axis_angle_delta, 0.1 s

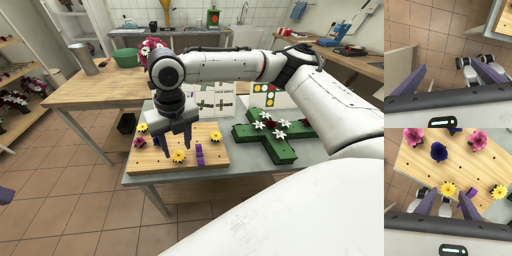R 381 -97 69, 0 0 -100, 3 -100 0, 62. L 352 309 175, 0 0 -100, 0 -100 0, 128. Base. Head -26 46. Camera 142 -35 425, 62 -30 -73, -44 -90 0

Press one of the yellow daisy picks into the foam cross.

right position: 0.0 -0.1 0.0; rotation: 0.75 -0.31 0.59 0.2
left position: 0.0 0.0 0.0
base: 0.0 0.0 0.0
head: 0.1 0.0
